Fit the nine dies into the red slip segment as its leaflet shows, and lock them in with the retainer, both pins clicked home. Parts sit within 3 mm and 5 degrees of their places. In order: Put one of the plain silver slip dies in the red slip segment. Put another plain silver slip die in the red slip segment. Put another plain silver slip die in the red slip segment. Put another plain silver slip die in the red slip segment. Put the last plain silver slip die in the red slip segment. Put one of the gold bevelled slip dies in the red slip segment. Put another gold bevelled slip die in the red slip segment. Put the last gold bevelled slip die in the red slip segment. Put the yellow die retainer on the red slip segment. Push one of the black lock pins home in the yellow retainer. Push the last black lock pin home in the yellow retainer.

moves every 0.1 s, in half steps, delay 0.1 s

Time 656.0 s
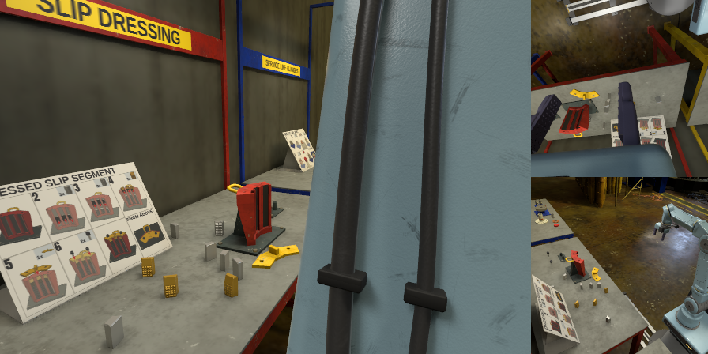C512 R558504361500600500457500410072e521463289

hold
B500498500
B500494500
B500488500
B500482500
B500476500
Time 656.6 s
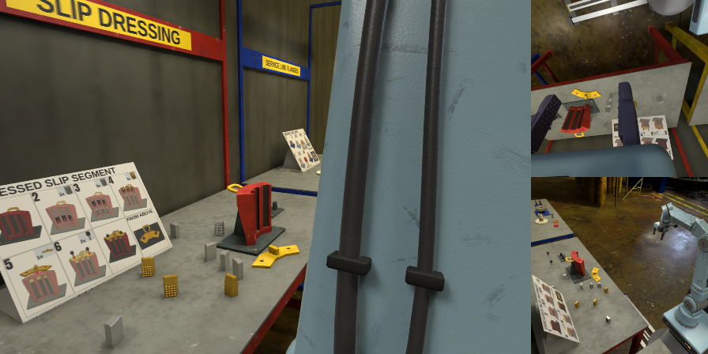C512 R559504364500600500457500410072e522463291

B500470500
B500465500
B500460500
B500455500
B500450501
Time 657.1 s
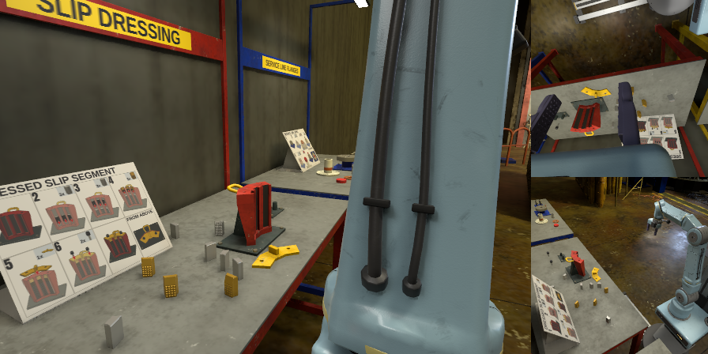C512 R567504381500600500457500410072e529463307

B500447501
B500443500
B499439500
B499437500
B500435500
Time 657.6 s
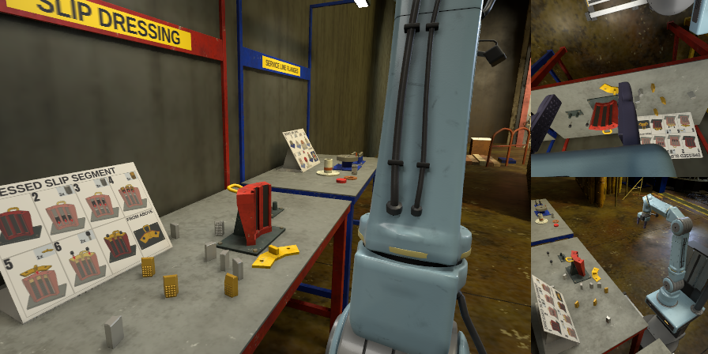C512 R581504409500600500457500410072e542463334

B500432500
B500431501
B500431501
B500429500
B499430500
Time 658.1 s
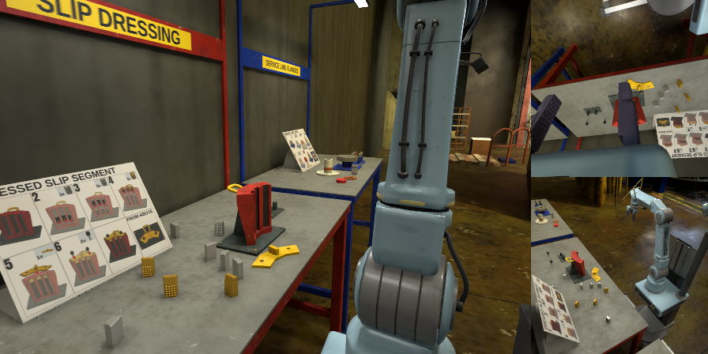C512 R595504440500600500457500410072e558463368

B499430500
B500432500
B500433500
B500434501
B500437501
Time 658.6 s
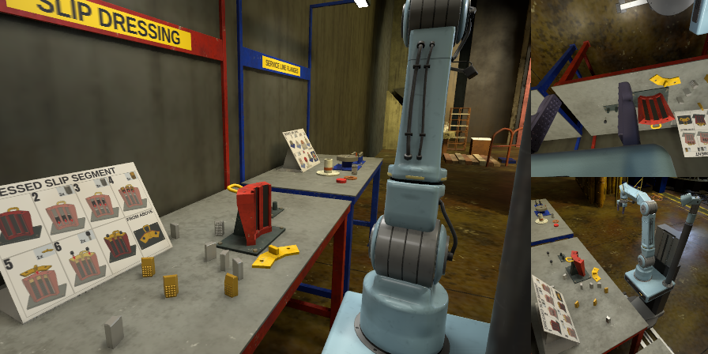C512 R612504474500600500457500410072e575463402

B499441500
B499444500
B500448500
B500453500
B500457500
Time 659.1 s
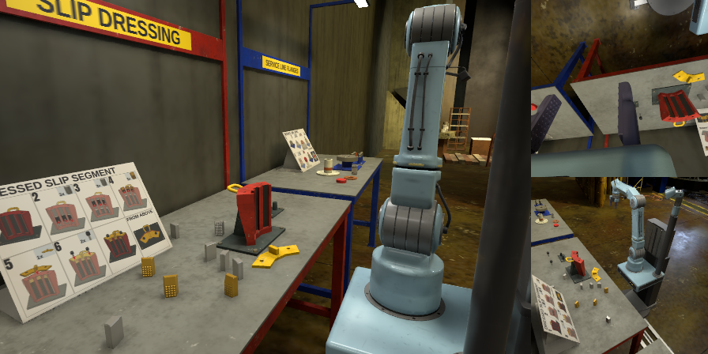C512 R626504506500600500457500410072e588463431

B500462500
B499467500
B499473500
B500479500
B500484500
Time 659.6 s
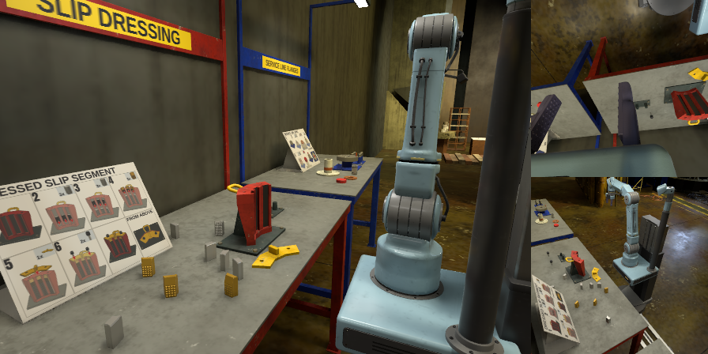C512 R635504521500600499457499410072e597463449

B500491500
hold
hold
hold
hold
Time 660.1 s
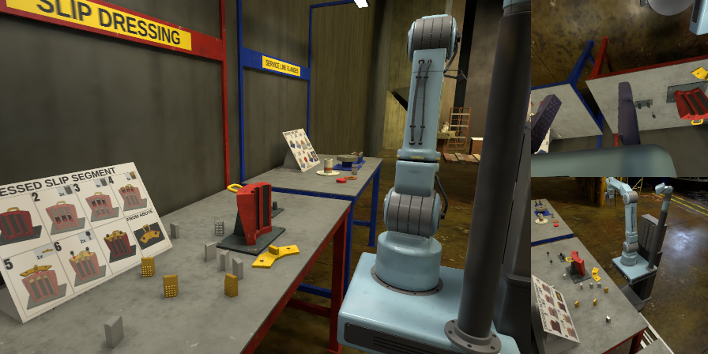C512 R636504525500600500457500410072e599463453

hold
R476512488500494500468
R449524473502486501500
R424534457502476501500
R408542448500468503500
R397546445500462503500
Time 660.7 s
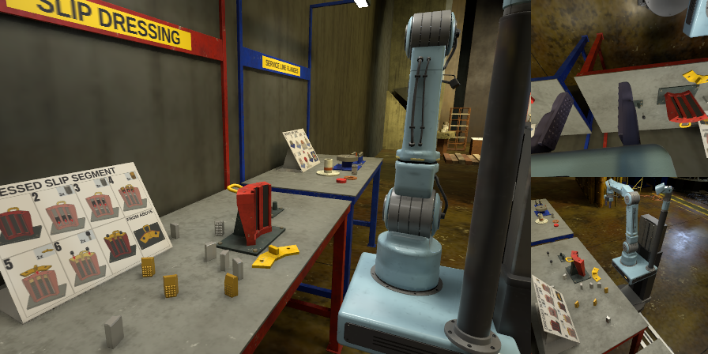C512 R626509520499600500467500406049e593461445

R396546446500458503500
R396548444500454506500
R397548445500450506500
R396548444499446504500e475506440
R394546442499444504500e480508444
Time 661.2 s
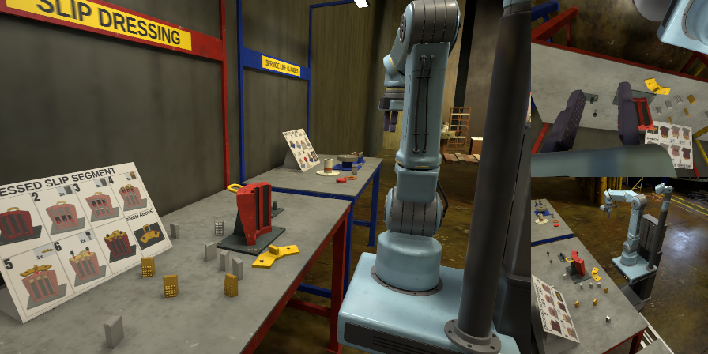C512 R598522505496600499508500400040e584461425

R396546444498444506500e490508453
R397546445498442506500e500506463
R396546449498440506500e507504477
R392548448495438506500e509500492
R390550454495436506500
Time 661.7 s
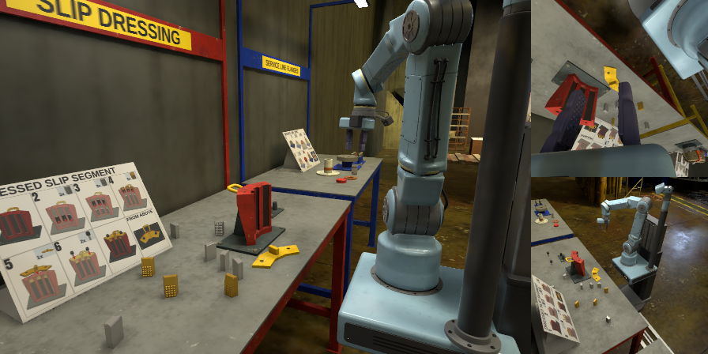C512 R572534491494600495555499416040e581463414

R389550461496436505500
R388548468496436505500
R387548476495438503500
R385548484493438502500
R381546489493438502500
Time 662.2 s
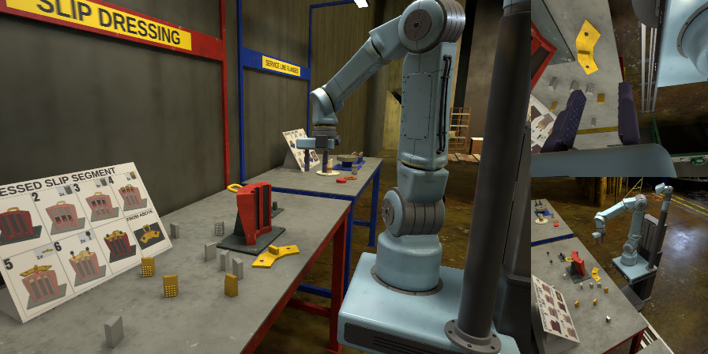C512 R539549479497599487595499468040e583461427

R381546492495440503500
R387544494495444503500
R386546496494446500500
R383548496494448500500
R382548494496450502500
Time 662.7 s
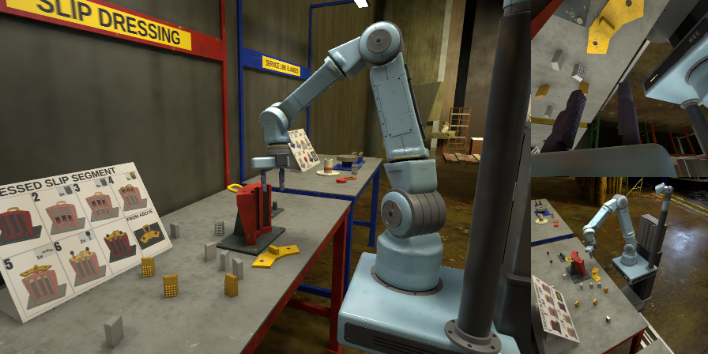C512 R508562476506598481597499524040e570467464

R383550493497454500500
R383552493497456500500
R382554494498460499500
R393562496498466499500
R403572497498472499500
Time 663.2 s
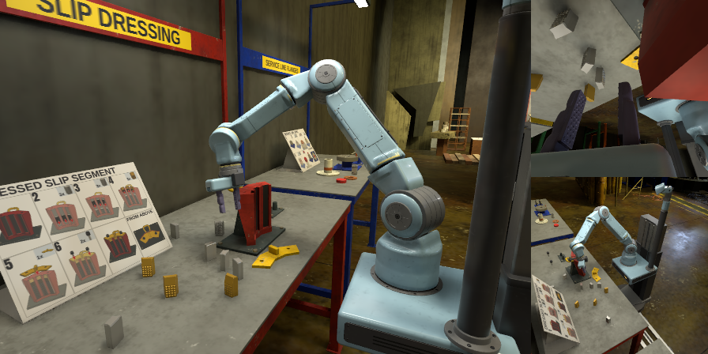C512 R476575473515597483578499563040e541487483

R431576502498484499500
R460572501500494500500
R482556503
R495536503
R500518503
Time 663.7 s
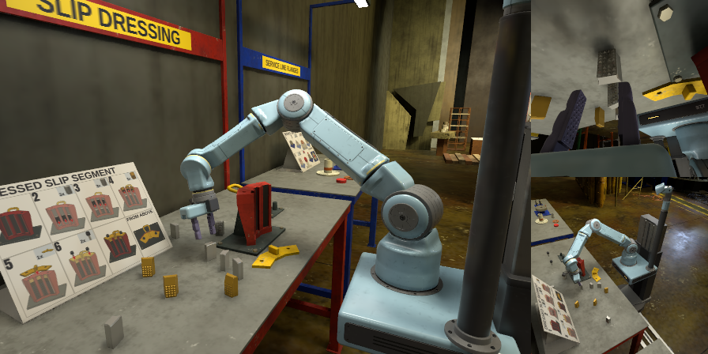C512 R460592472519597484568499574040e522505486

hold
hold
hold
R499514502500504500500
R499528502500508500500
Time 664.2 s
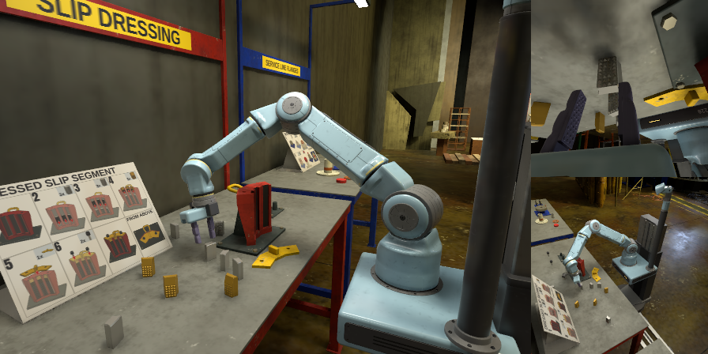C512 R460596472518597484568499573040e522506486

R499528502500506500500
R500518500
R500510500
hold
R500500500
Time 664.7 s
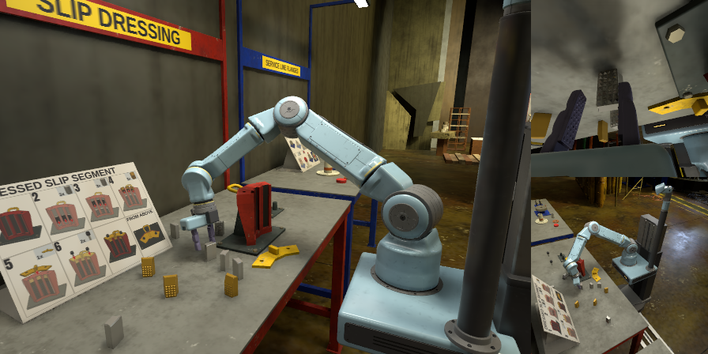C512 R460601473518597483571499571040e520509487

R500498500500500500460
hold
R500500500
hold
hold
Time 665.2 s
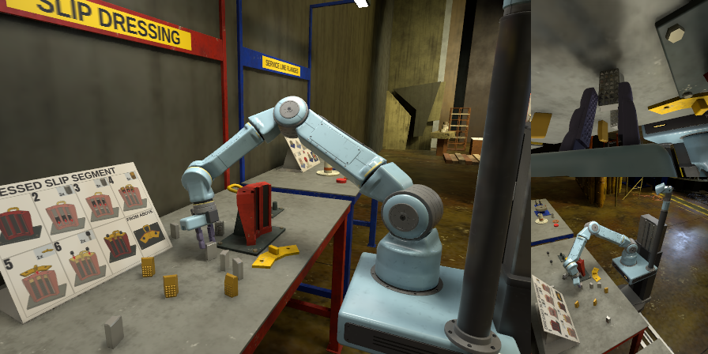C512 R460601472518597483571499571025e520509487

hold
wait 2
R500474500500504500500
R500444500500510500500
R500416500500534500500e535456493
R498402499500560500500
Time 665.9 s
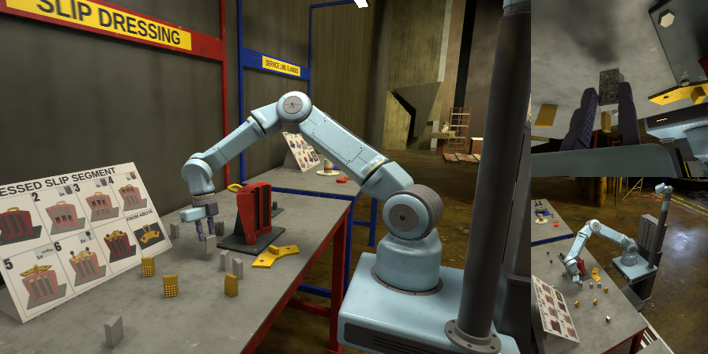C512 R460593472516597482575499566025e522505486

R500404500500572500500
R503414500500572500500
R509428505500572500500
R513432506500572500500
R521436510500574500500
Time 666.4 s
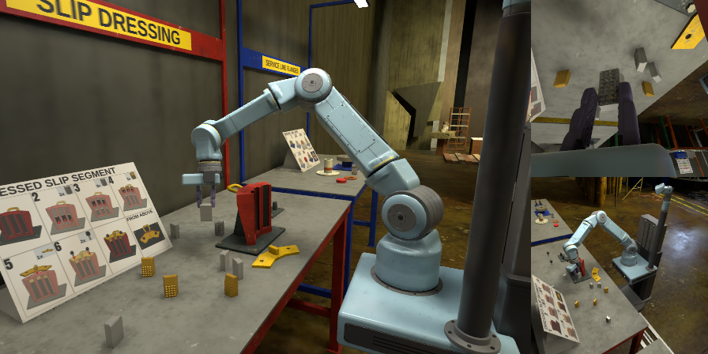C512 R461570473501597476600499504025e534490481

R527444515500572500500
R536450517499572502500
R541456519499572502500
R550462524498572499500
R553468527498574499500
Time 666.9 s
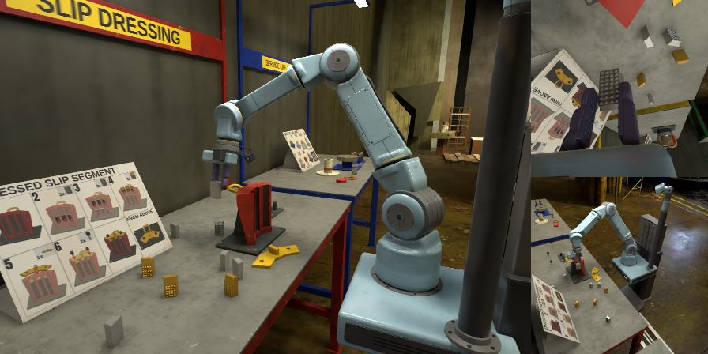C512 R470556478485597481579500438025e550476471

R556476529500572500500
R561480530501570498500
R567484533501566498500
R565488531500558500500
R558502528500546500500
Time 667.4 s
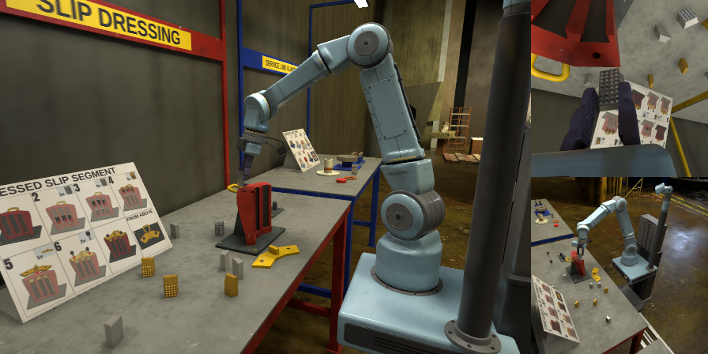C512 R487550486477597494524499403025e564467458

R543514520500534500500
R524522512500520500500
R507520504500508500500
R501512498
hold
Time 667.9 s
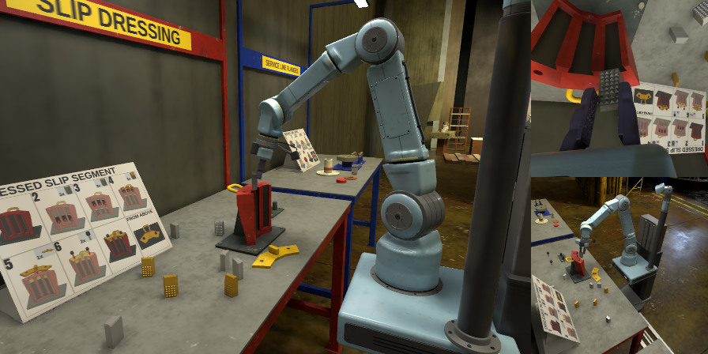C512 R495555490476597499501499400025e569465454

R500498500
hold
R500500500500502500500
hold
R498502499
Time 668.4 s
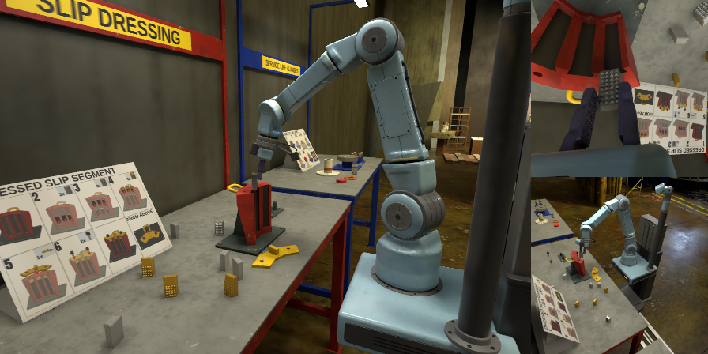C512 R495555490476597499501499400025e569465454

R497508497
R498514496
R500516497
R500518500
R500520500
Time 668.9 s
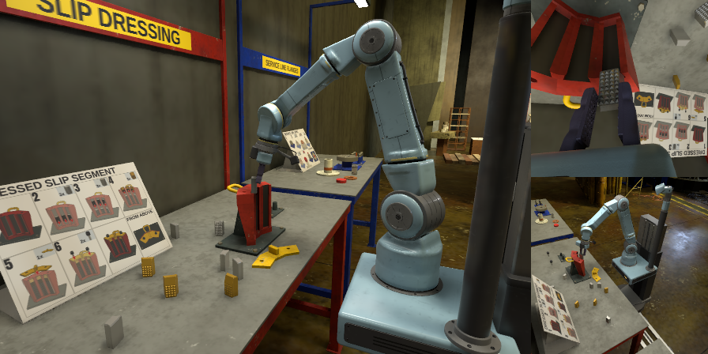C512 R495558489475597499501499400025e568465455

R499528502500500503500
R499536502499500510500
R500542500499500520500
R498540499500500528500
R497534500501500533500
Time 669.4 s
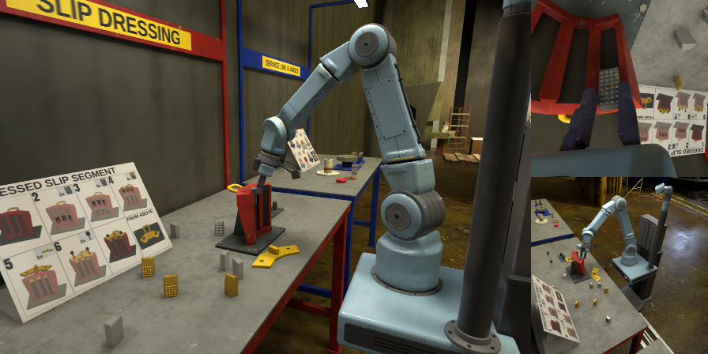C512 R495567489466594498501498400025e566466459

R499526502501500527500
R499524502499500523500
R499526502499500523500
R499526502499500523500
R500524500501500524500
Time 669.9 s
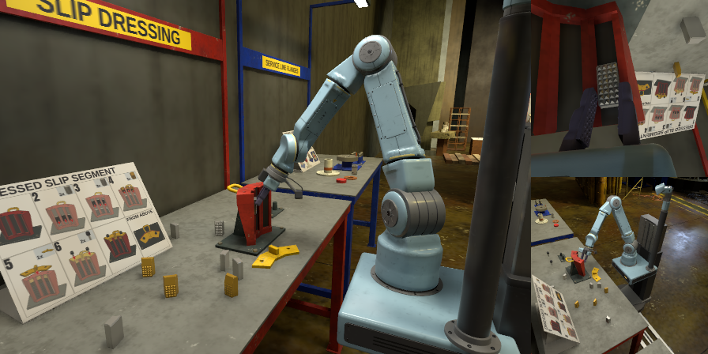C512 R494575489445583499501499400026e573470475

R499528502500500521500
R502540501499500517500
R502552501
R502554501497500503500e496566573
R500552500
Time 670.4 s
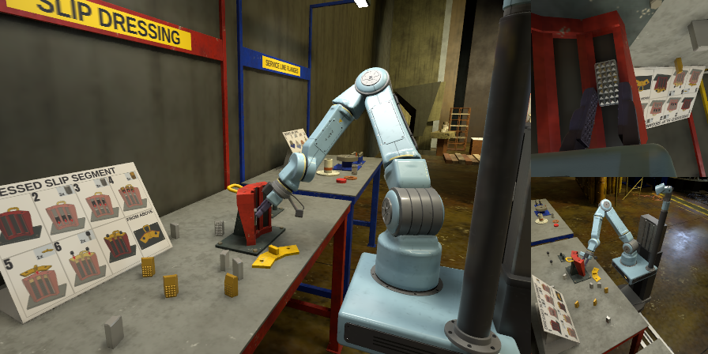C512 R494586489433575499501500400025e583488503

R502544501
R502534501500500500500
R502524501
R502516501500500500514
R502510501498500499505
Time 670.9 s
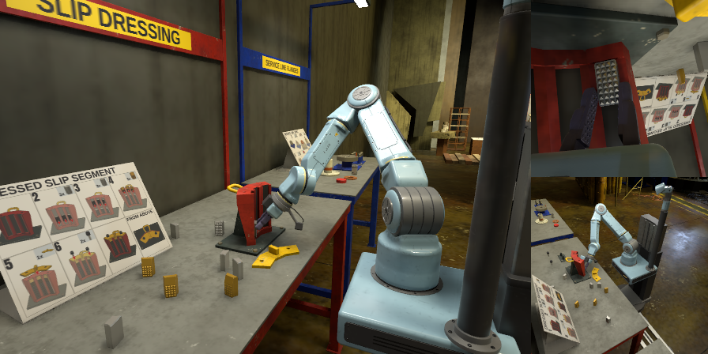C512 R494595489433574499501500400025e581499514

hold
hold
hold
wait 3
R513476500
R524448499
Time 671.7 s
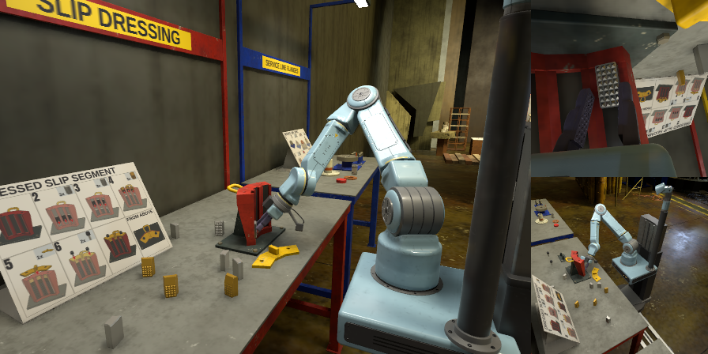C512 R494595489433575498501499400030e581500514

R525414498
R517390499500500500510
R507380498
R494386500
R474404507
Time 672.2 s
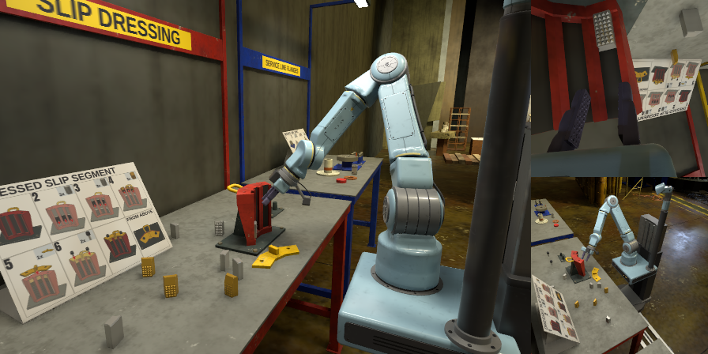C512 R499574489433575499501499400035e592476489

R457422511498496499500e467462415
R447456513501492496500e451484459
R442482514502488494500e448504503
R442498516500488494500e450514528
R435506518499486492500e444524542
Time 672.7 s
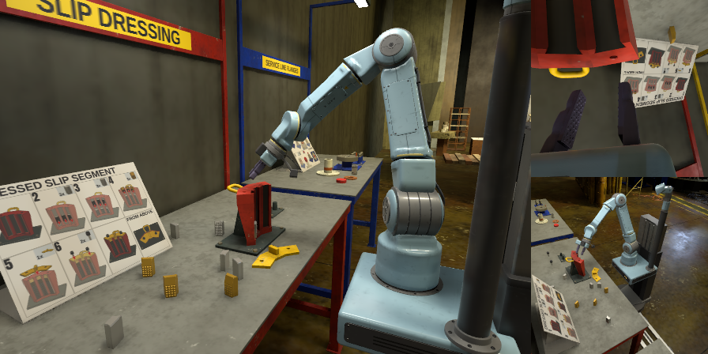C512 R490554491435576497505500400040e583468471

R424516519502480488500e433536558
R415528523503474484500e417546561
R406534525504470483500e400556557
R400536526507468482500e392566548
R399536527508466481500
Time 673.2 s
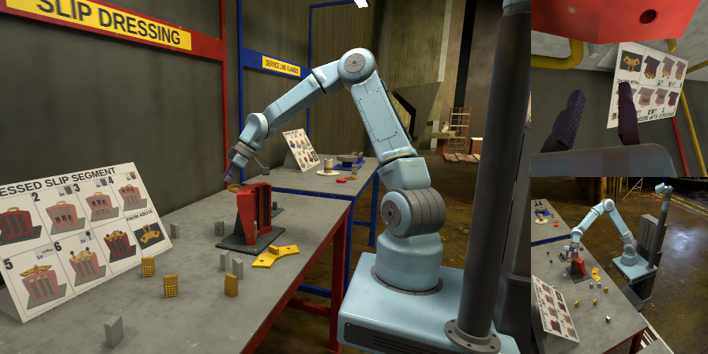C512 R466559497448584484527499404040e563479486

R407536526510466482500
R414536524511468483500
R420542524510472485500
R424548522509474486500
R435564521509474489500
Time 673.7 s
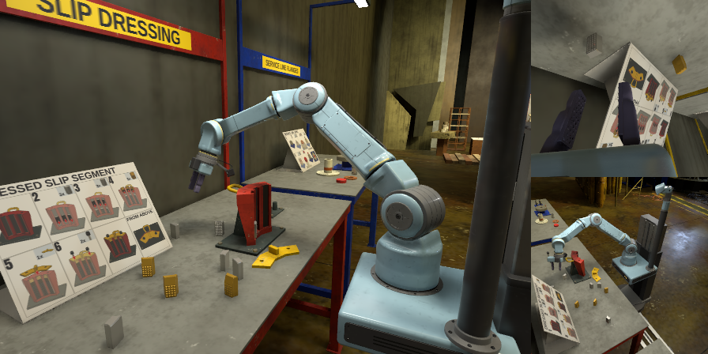C512 R443569504468592479553499415040e532501493

R443584518511474491500
R460588513509478492500
R481580507508484494500
R495558503505490497500
R499536502
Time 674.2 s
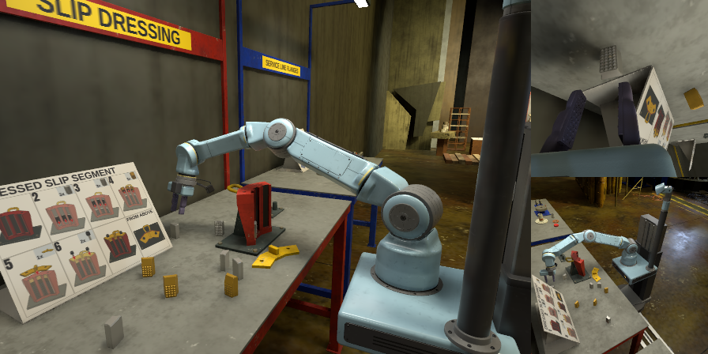C512 R428591508483597481572499430040e513526491

R500520500
R500508500500500500500
hold
hold
R498514499500498500500
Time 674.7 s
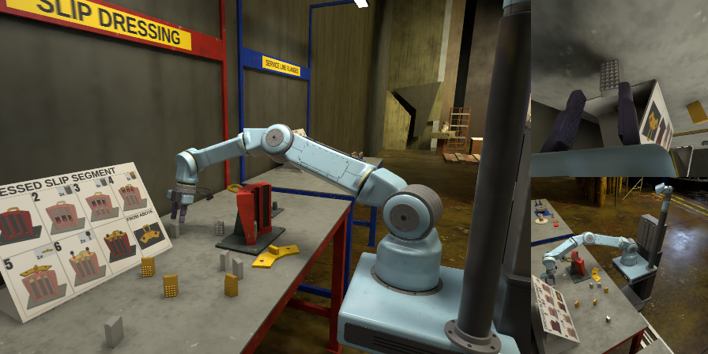C512 R428596509484597482573500432040e512528492

R498526496
R498528496
R498518499
hold
hold
